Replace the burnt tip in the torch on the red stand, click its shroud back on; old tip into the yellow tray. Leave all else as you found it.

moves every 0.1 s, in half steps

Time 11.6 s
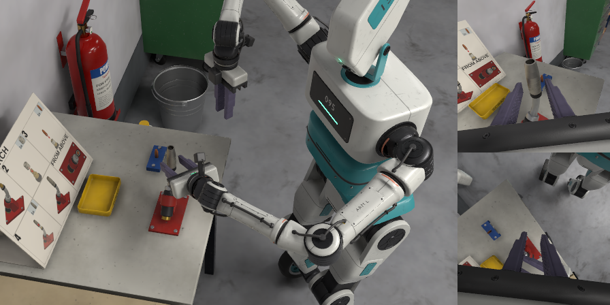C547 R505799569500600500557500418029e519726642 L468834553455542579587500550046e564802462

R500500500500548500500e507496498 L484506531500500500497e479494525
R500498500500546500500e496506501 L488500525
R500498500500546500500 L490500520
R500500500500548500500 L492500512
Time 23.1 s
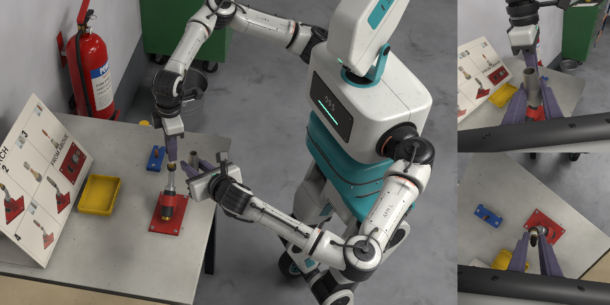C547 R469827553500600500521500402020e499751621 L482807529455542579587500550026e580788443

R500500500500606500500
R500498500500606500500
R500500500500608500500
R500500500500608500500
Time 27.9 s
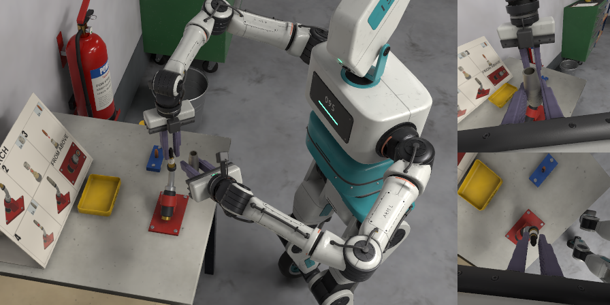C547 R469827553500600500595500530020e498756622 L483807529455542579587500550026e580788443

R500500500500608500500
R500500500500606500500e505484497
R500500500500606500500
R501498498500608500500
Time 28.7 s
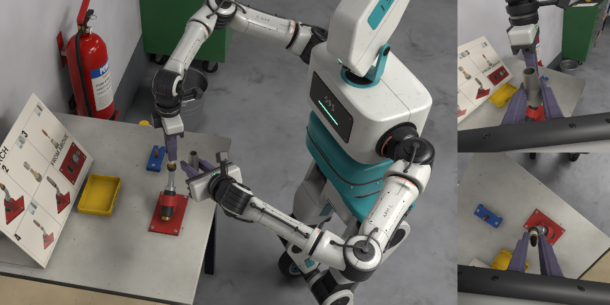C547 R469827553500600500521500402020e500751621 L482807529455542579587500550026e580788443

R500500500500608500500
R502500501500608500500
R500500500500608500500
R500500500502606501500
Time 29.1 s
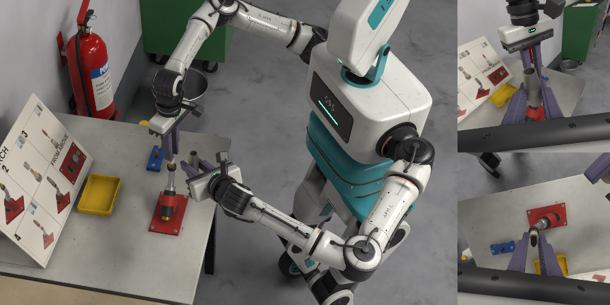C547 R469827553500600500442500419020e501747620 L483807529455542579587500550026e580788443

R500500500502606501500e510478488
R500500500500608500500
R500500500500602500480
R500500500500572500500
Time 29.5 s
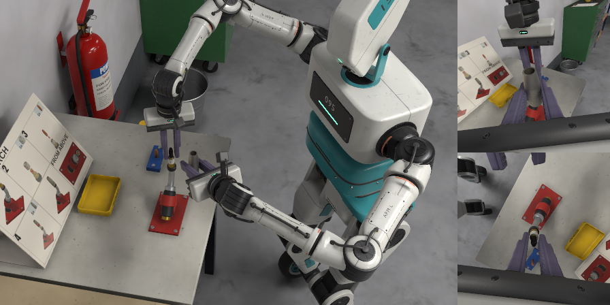C547 R469827553500600500402500482020e503743618 L482807529455542579587500550026e580788443

R500500500500530500500
R500500500500468500500
R502500501500416500500
R502498501500396500500
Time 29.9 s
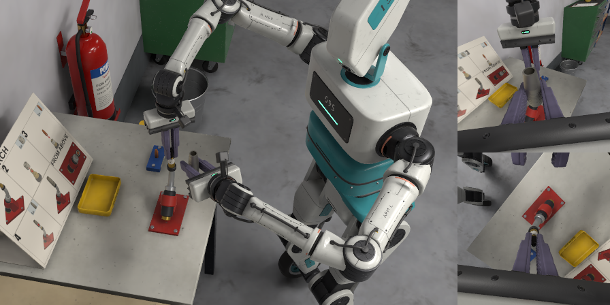C547 R469827553500600500413500450010e502744618 L482807529455542579587500550026e580788443

R502498501500392500500e494512506
R502498501500392500500
R500498500500392500500
R500498500500392500500
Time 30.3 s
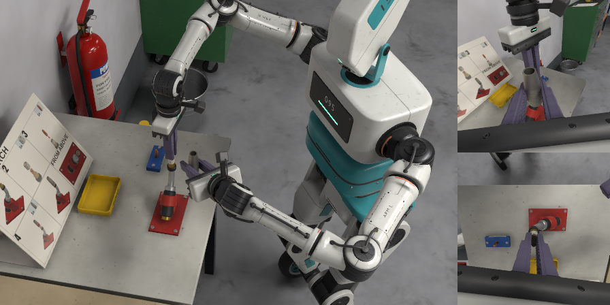C547 R469827553500600500479500402010e501748620 L482807529455542579587500550026e580788443

R500498500500392500500
R500498500500392500500
R500498500500392500500
R500498500500392500500e496510501
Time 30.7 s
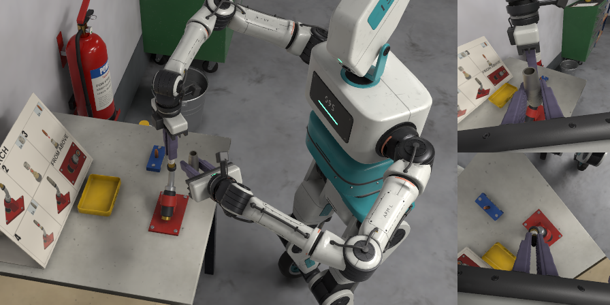C547 R469827553500600500558500419010e499752621 L482807529455542579587500550026e580788443

R500498500500394500500
R500498500500394500500 L500500500
R501498498500392500500
R503498499500392500500
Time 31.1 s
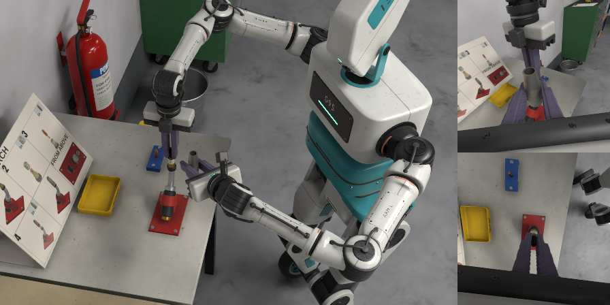C547 R469827553500600500599500488010e498755622 L482807529455542579587500550026e580788443

R503498499500392500500e498506499
R503498499500392500500
R503498499500392500500
R503498499500392500500
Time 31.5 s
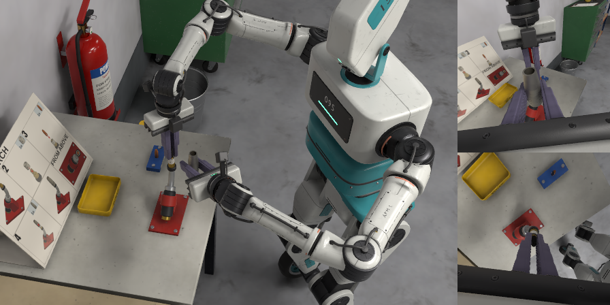C547 R469827553500600500576500565010e497757622 L482807529455542579587500550026e580788443

R503498499500392500500
R503498499500392500500e498506499
R503498499500392500500
R503498499500392500500
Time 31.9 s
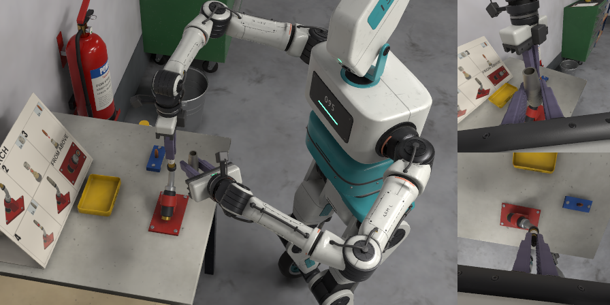C547 R469827553500600500503500600010e497759622 L482807529455542579587500550026e580788443

R503498499500392500500
R502498501500392500500
R502498501500400500500e499502502
R502498501500438500500
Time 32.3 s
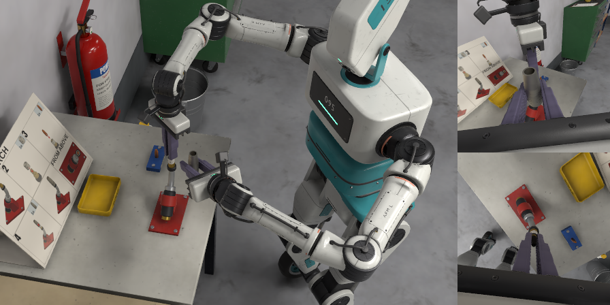C547 R469827553500600500433500575010e496761623 L482807529455542579587500550026e580788443

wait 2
R502498501500500500500
hold
R502498501500498500510
R502498501500490500500
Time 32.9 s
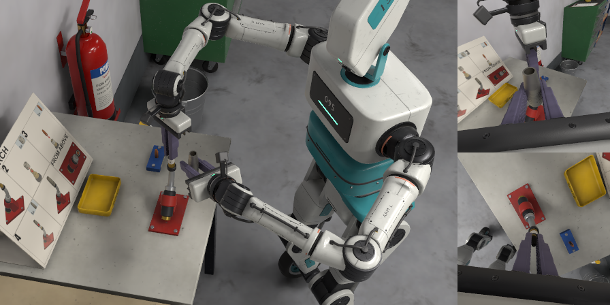C547 R469827553500600500430500571010e496761623 L482807529455542579587500550026e580788443

hold
R500500500500534500500
R500500500500582500500
R500500500500604500500
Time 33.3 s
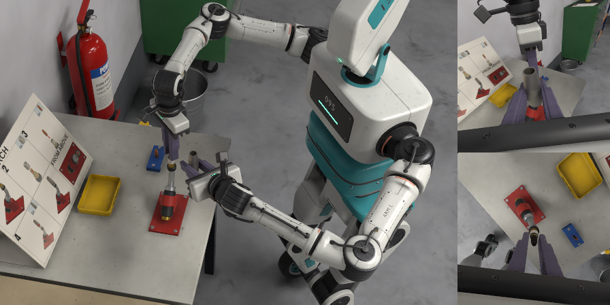C547 R469827553500600500451500587020e496761623 L482807529455542579587500550026e580788443

R500500500500608500500
R500500500500608500500e504486499
R500500500500608500500
R500500500500608500500
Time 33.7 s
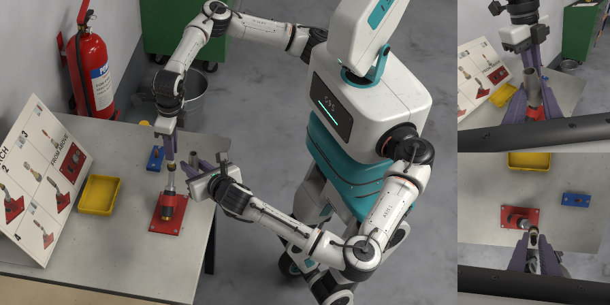C547 R469827553500600500532500595020e497759622 L482807529455542579587500550026e580788443

R498500499500608500500
R500500500500608500500
R500500500500608500500e504484499
R500500500500608500500
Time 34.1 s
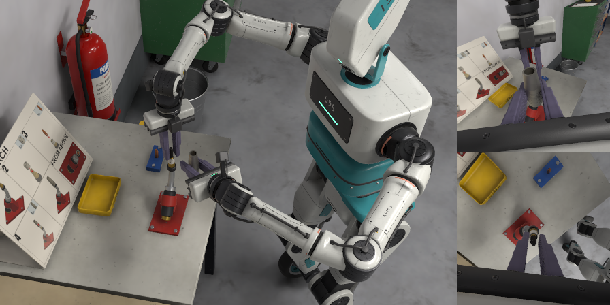C547 R469827553500600500592500540020e498757622 L482807529455542579587500550026e580788443

R500498500499608502500
R500500500500608500500
R500500500500608500500
R500500500500608500500e507482498
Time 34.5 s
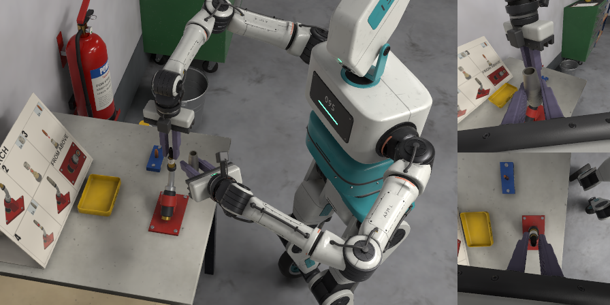C547 R469827553500600500591500459020e498754621 L482807529455542579587500550026e580788443

R500500500500606500500
R500500500500606500500
R500500500499608502500
R502500501500608500500
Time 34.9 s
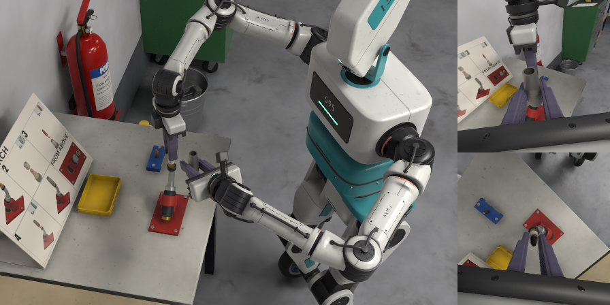C547 R469827553500600500531500405020e499751621 L482807529455542579587500550026e580788443

R500498500500608500500
R500500500500608500500e509478492
R500500500500608500500
R500498500500608500500
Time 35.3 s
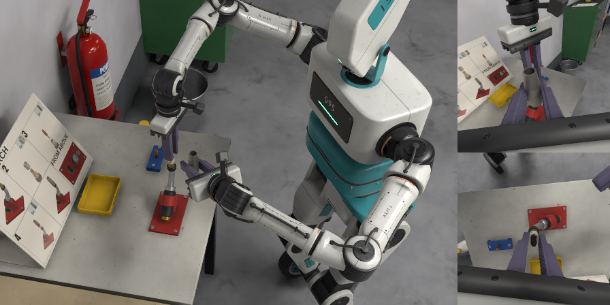C547 R469827553500600500451500413020e501747620 L482807529455542579587500550026e580788443

R500500500500608500500
R500500500500606500500
R502500501500600500480
R500500500500572500500
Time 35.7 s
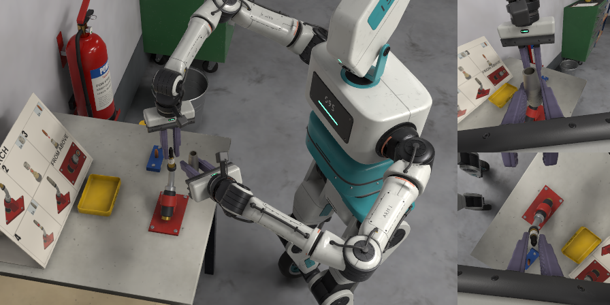C547 R469827553500600500403499476020e503743618 L482807529455542579587500550026e580788443

R500500500501530498500
R500500500500468500500
R502500501500416500500
R502500501500396500500e492512504
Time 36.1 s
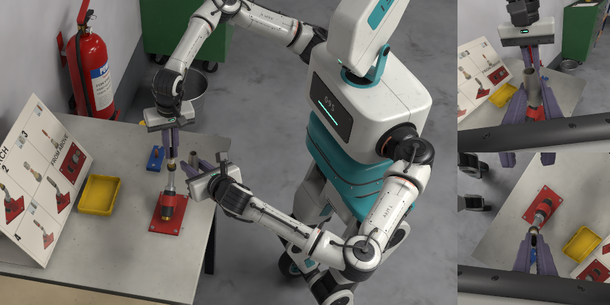C547 R469827553500600500409500459010e502745619 L482807529455542579587500550026e580788443

R502500501500392500500
R502500501500392500500
R502500501500392500500
R502500501500392500500
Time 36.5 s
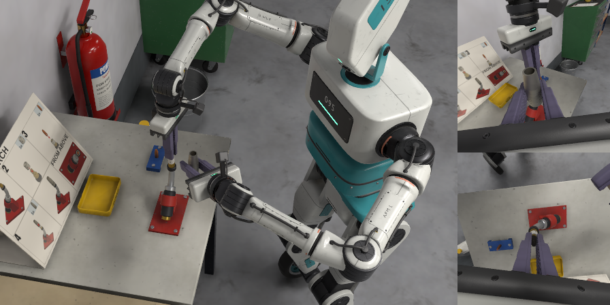C547 R469827553500600500469500405010e500748620 L482807529455542579587500550026e580788443

R502500501500392500500
R502500501500392500500
R502498501500392500500e497508503
R502498501500392500500
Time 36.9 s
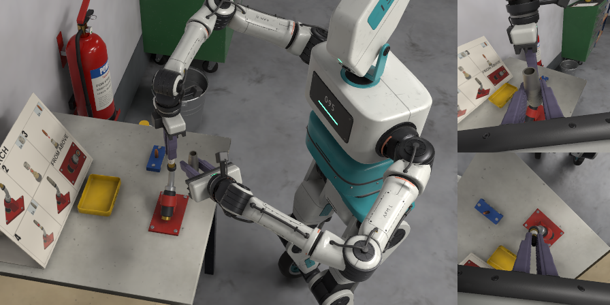C547 R469827553500600500549500413010e499751621 L482807529455542579587500550026e580788443

R502498501500392500500
R502498501500394500500
R502498501500394500500
R502498501500392500500
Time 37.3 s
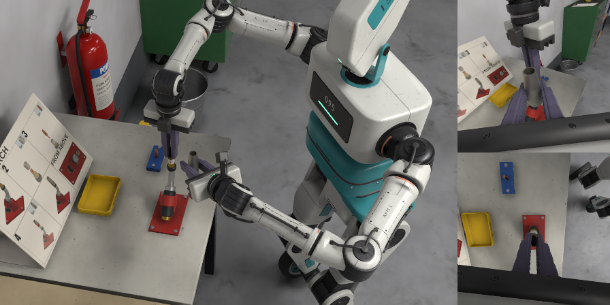C547 R469827553500600500597500477010e498755622 L482807529455542579587500550026e580788443

R502498501500392500500e497508501
R502498501500392500500
R502498501500392500500
R502498501500392500500
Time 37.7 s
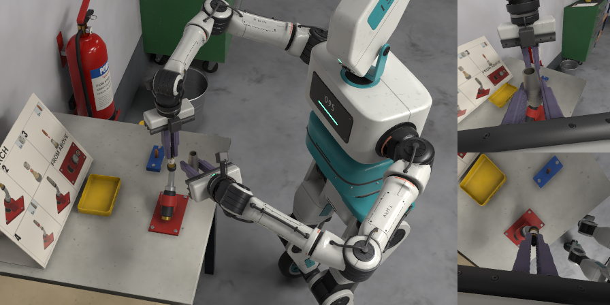C547 R469827553500600500582500557010e497757623 L482807529455542579587500550026e580788443

R502498501500392500500
R502498501500392500500e498504499
R502498501500392500500
R502498501500392500500
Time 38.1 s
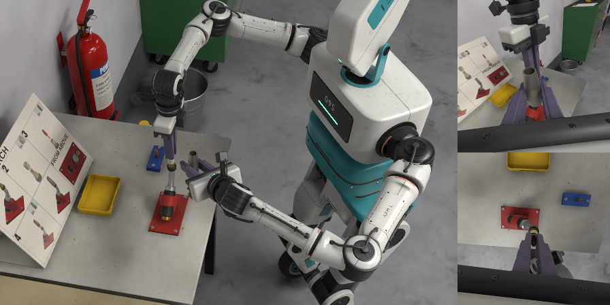C547 R469827553500600500513500599010e497759623 L482807529455542579587500550026e580788443

R502498501500392500500
R502498501500392500500
R502498501500400500500
R502498501500440500500
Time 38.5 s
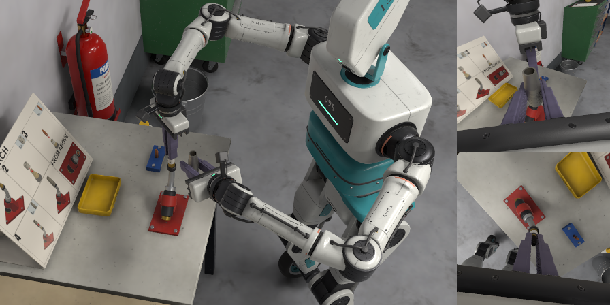C547 R469827553500600500437500578010e496762623 L482807529455542579587500550026e580788443

R502498501500480500500
hold
hold
R502498501500492500510
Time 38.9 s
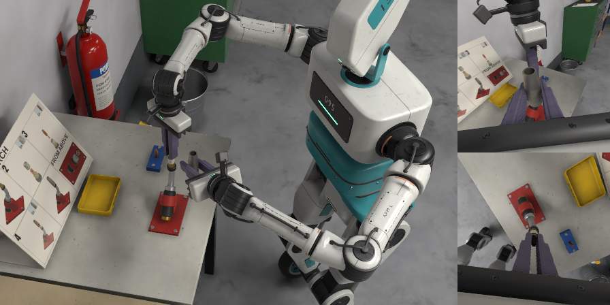C547 R469827553500600500430500572010e496762623 L482807529455542579587500550026e580788443

hold
R502498501500534500500e503490499
R502498501500582500500
R501498498500604500500
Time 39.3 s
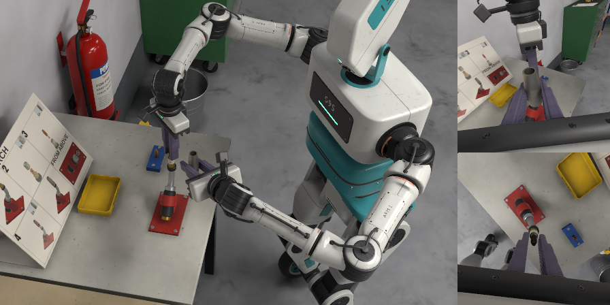C547 R469826553500600500451500587020e496761623 L482807529455542579587500550026e580788443

R498500499500608500500
R498500499500608500500e503488499
R500500500500608500500
R500500500500608500500
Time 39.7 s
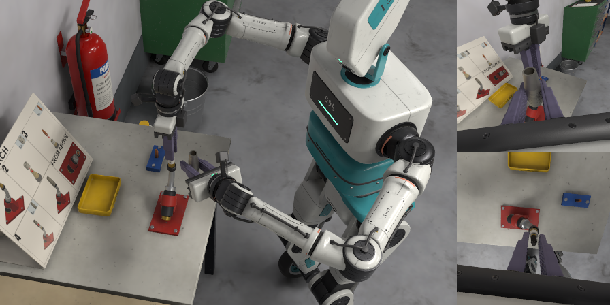C547 R469826553500600500532500595020e497759622 L482807529455542579587500550026e580788443

R500500500500608500500
R500500500500608500500e504488501
R500500500499608502500
R500500500500608500500
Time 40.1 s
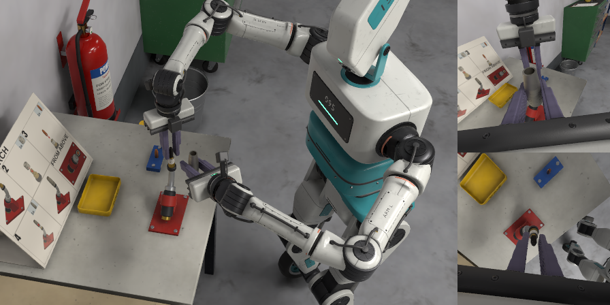C547 R469826553500600500592500540020e497757622 L482807529455542579587500550026e580788443

R500500500498608499500e504486499
R500500500500608500500
R502500501500608500500
R501500498500608500500
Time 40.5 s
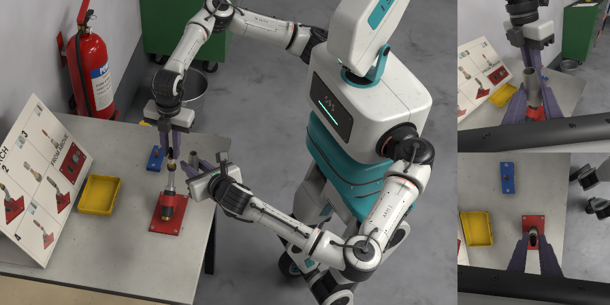C547 R469827553500600500591500459020e498754622 L482807529455542579587500550026e580788443

R500500500500608500500
R500500500500608500500e505484497
R500500500500608500500
R500498500500606500500
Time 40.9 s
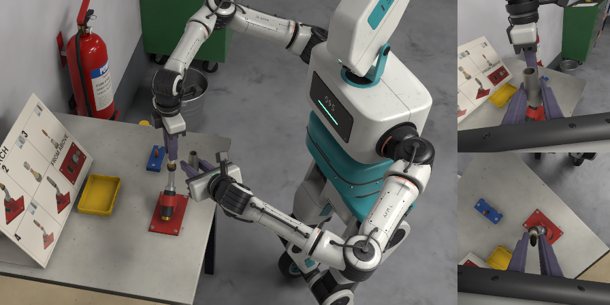C547 R469827553500600500531500405020e499751621 L482807529455542579587500550026e580788443

R500500500500606500500
R500500500502608501500e509478492
R502500501502608501500
R500500500500608500500
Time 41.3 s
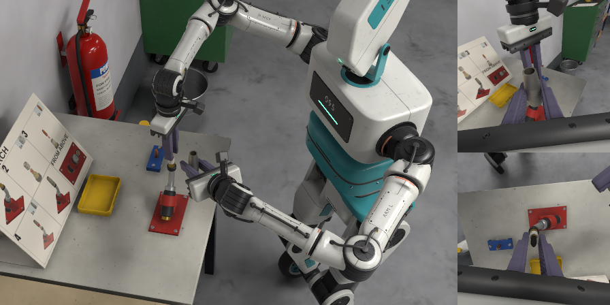C547 R469826553500600500451500413020e501747619 L482807529455542579587500550026e580788443

R500500500500608500500
R500500500500608500500
R500500500500602500480e511480491
R500500500500570500500
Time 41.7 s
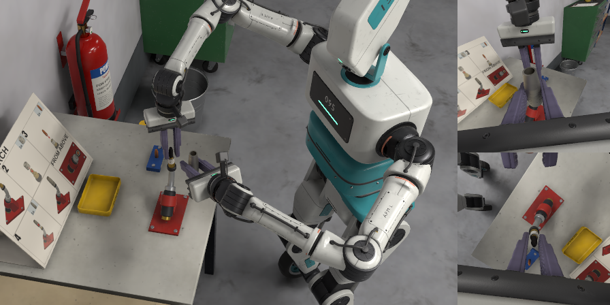C547 R469827553500600500403500476020e503743618 L482807529455542579587500550026e580788443

R500498500500528500500
R502500501500468500500
R502498501500418500500
R502498501500396500500
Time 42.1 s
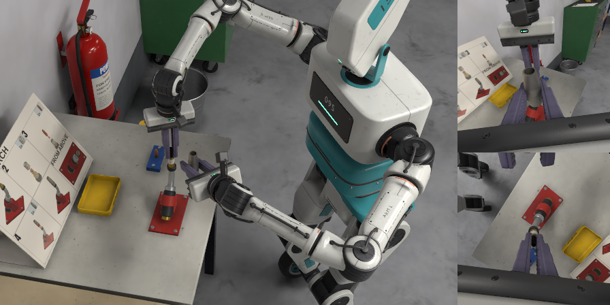C547 R469827553500600500408500460010e502744618 L482807529455542579587500550026e580788443

R502498501500390500500
R500498500500392500500
R500498500500392500500
R500498500500392500500e495510503
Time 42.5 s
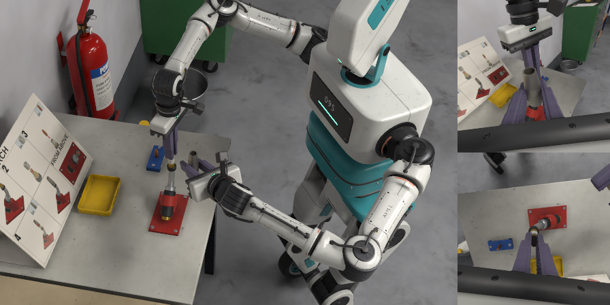C547 R469827553500600500469500405010e500749620 L482807529455542579587500550026e580788443

R500498500500394500500
R500498500500392500500
R500498500500392500500
R500498500500392500500
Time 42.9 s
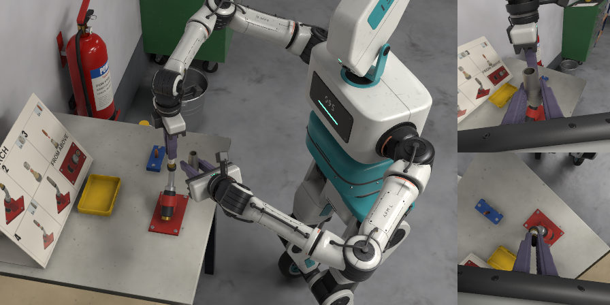C547 R469827553500600500549500413010e499752621 L482807529455542579587500550026e580788443

R501498498500392500500
R501498498500392500500e497508501
R501498498500392500500
R501498498500392500500
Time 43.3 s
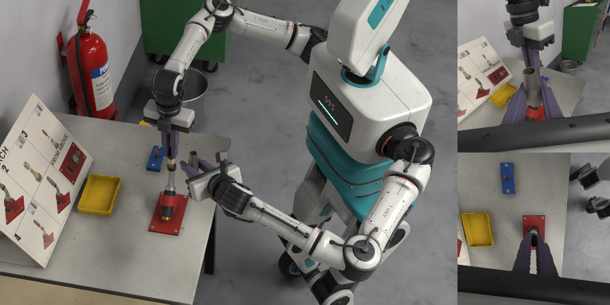C547 R469827553500600500597500478010e498755622 L482807529455542579587500550026e580788443

R503498499500392500500
R503498499500392500500
R503498499500392500500e498506499
R503498499500392500500
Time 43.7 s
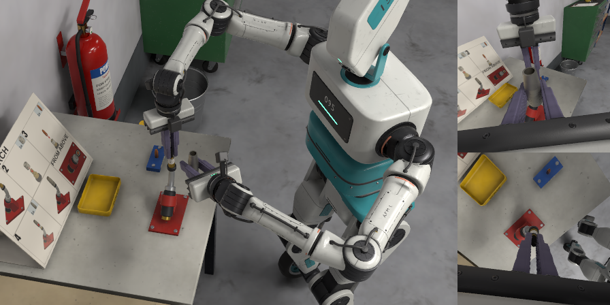C547 R469826553500600500582500557010e497757622 L482807529455542579587500550026e580788443

R503498499500392500500
R503498499500392500500
R502498501500392500500
R502500501501394498500e498506499
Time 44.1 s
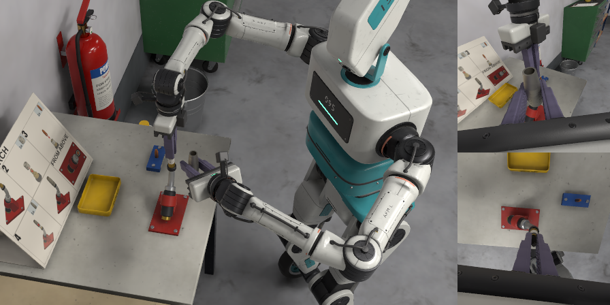C547 R469826553499600500513500599010e497760623 L482807529455542579587500550026e580788443

R502502501501394498500
R502500501500392500500
R502498501500398500500
R502496501500438500500
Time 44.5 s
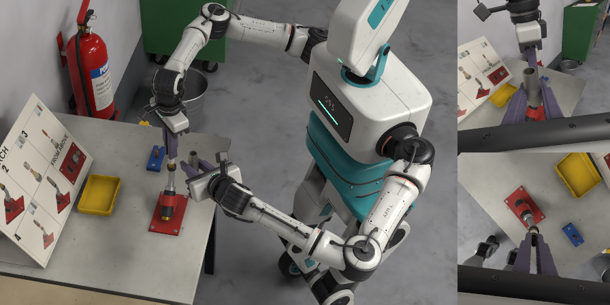C547 R469826553500600499437500578010e496762623 L482807529455542579587500550026e580788443

R502492501500480500500
hold
hold
R498500499
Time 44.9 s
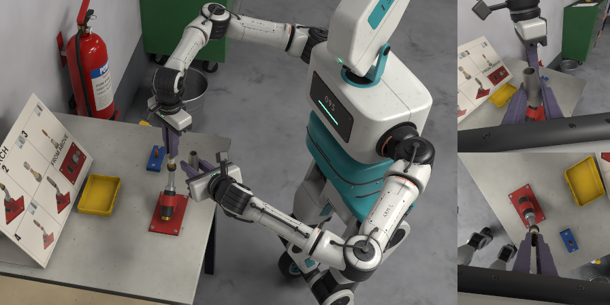C547 R469825553500600499430500572010e496762623 L482807529455542579587500550026e580788443

hold
R500498500
R500488500
R494476500
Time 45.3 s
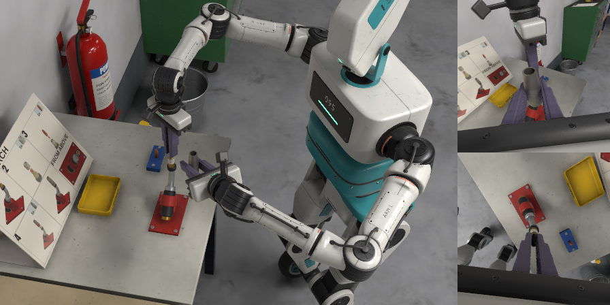C547 R469824553500600500431500572010e496761623 L482807529455542579587500550026e580788443

R471466499498504506500
R441468500494508511500
R413496502491510516500e501498498
R394532502488512519500e497514501
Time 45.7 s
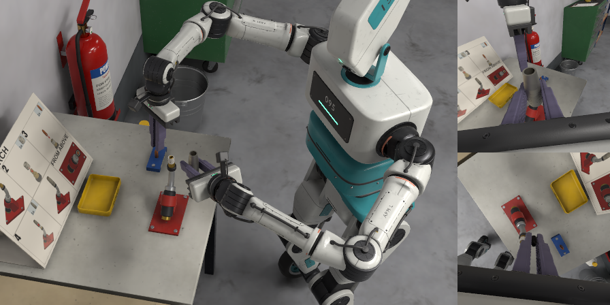C547 R457819553493600496434499575010e497759622 L482807529455542579587500550026e580788443

R395562500483516526500
R402580498480520531500
R411588501480520529500
R418590501483518528500
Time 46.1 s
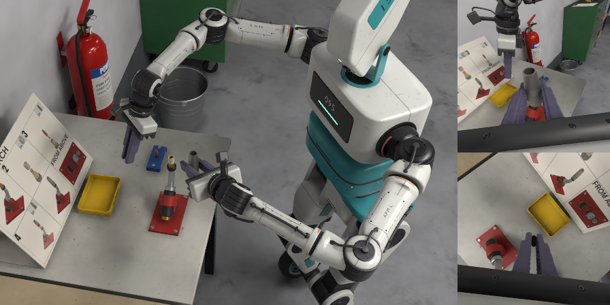C547 R435835553473595485446497584010e495768625 L482807529455542579587500550026e580788443

R420594500483518526500
R423592499484516524500
R430582501485514522500
R443568501488512519500
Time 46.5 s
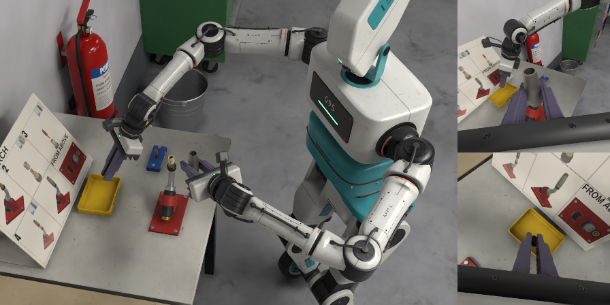C547 R418855553454587480457499590010e495780624 L482807529455542579587500550026e580788443

R460548500491508514500
R477530499495504509500
R492514499496502505500
R498504499
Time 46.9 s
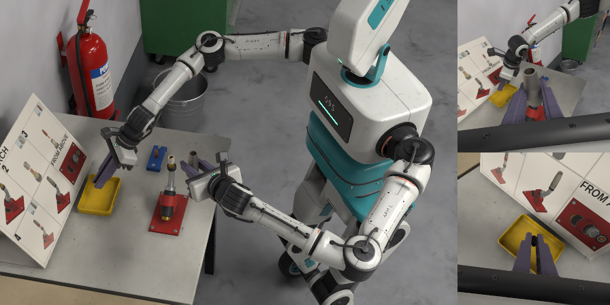C547 R412862553447582478461500592010e495785622 L482807529455542579587500550026e580788443

hold
hold
R502508501
R502516501
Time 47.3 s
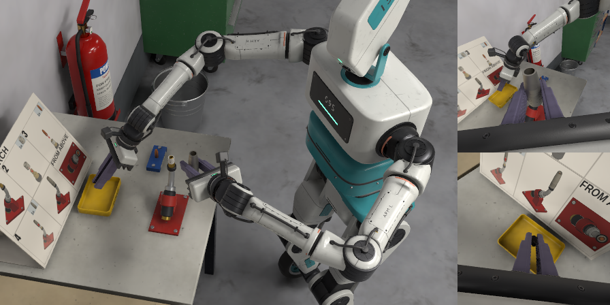C547 R412863553447582478461500592010e495786623 L482807529455542579587500550026e580788443

R502526501
R501530498
R500530500
R502530501
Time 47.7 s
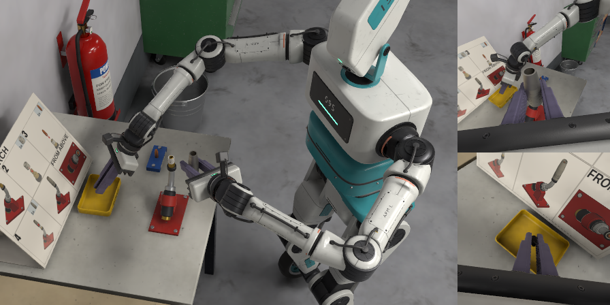C547 R412869553447582478461500592010e495789621 L482807529455542579587500550026e580788443

R500526500
R500518500500500500518
R500510500
hold
